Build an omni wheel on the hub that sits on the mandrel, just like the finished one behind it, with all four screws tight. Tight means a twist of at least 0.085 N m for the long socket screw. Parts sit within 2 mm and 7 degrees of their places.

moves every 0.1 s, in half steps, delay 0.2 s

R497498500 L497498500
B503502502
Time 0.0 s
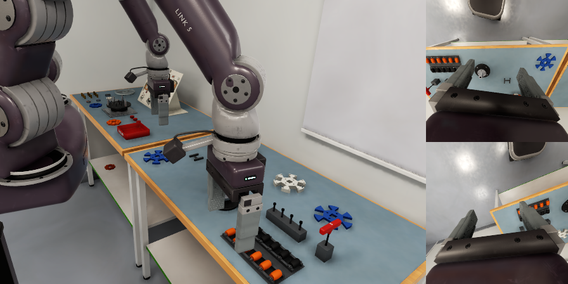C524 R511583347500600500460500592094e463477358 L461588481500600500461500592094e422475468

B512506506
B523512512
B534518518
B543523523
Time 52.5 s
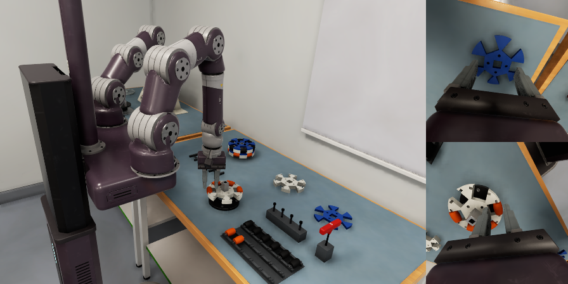C524 R505651482500600500400500498030e497525469 L442660570500600500443500582080e440534567

R551498376498568501500e529502398 Le502500503
R551500372498570501500e532502399
R551504372500572500500
R551510376499570498500
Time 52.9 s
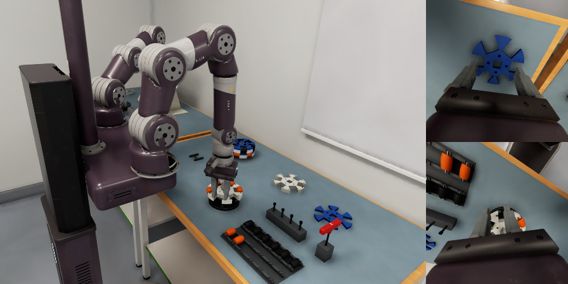C524 R516650459500600501409500542030e505524449 L442660570500600500443500582080e440533568

R544526395497558499500
R528542420496542500500e539542448 Le501500502
R515542454497524499500e520542470 Le501498502
R503530482e507530489
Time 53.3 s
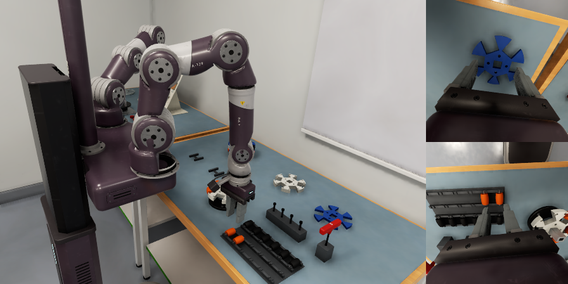C524 R526655434499600501439499579030e513529433 L442660570500600500443500582080e440533568

R500514496e504516500
Re501504502
R499500498
hold
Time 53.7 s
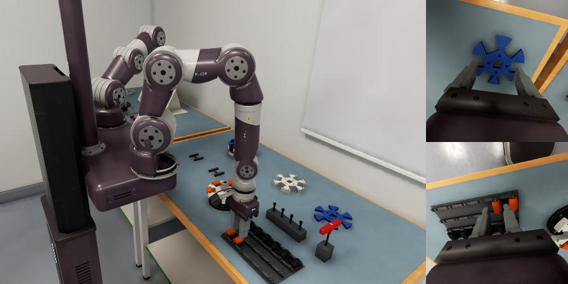C524 R527659432500600500442500582030e514533431 L442660570500600500443500582080e440533567

R499502498
R499516498
R499530498e505532501 Le500498500
R500534500e501534502 Le500498500
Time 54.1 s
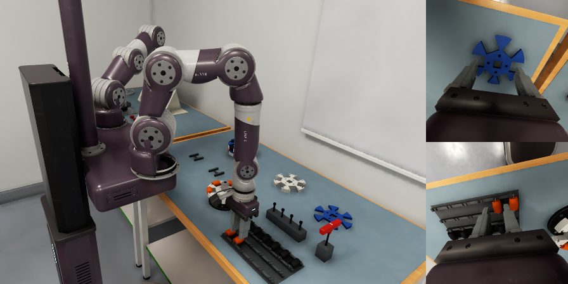C524 R527660432500600500442500582030e515535431 L442660570500600500443500582080e440534567

R497528499e504528502
R497514499e500514500 Le500500500
hold
hold
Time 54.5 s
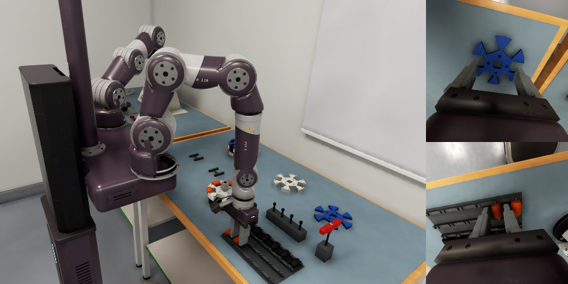C524 R527667432500600500442500582030e515541431 L442660570500600500443500582080e440534567

R497500499500500500470
hold
hold
R499498498
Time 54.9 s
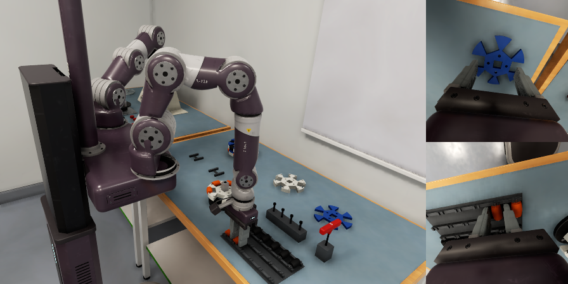C524 R527667432500600500442500582020e515541431 L442660570500600500443500582080e440534567

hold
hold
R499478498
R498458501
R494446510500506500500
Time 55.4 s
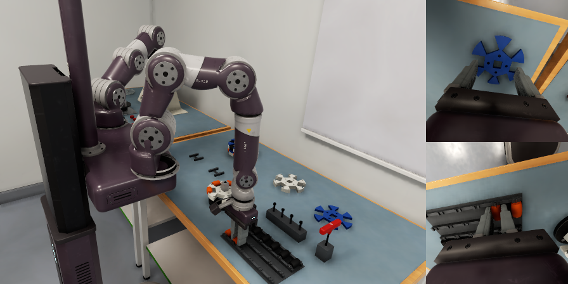C524 R527665432500600500442500582020e514539431 L442660570500600500443500582080e440534567

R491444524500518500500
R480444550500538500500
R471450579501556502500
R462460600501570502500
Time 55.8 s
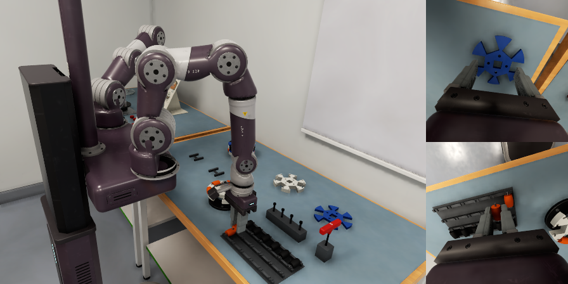C524 R525654438501600500455501589021e507529435 L442660570500600500443500582080e440534567

R458472609501578502500e458480563
R458482612503580501500e459492562
R460492608503576501500e467498560
R466508586503562501500e481512552 Le501500502
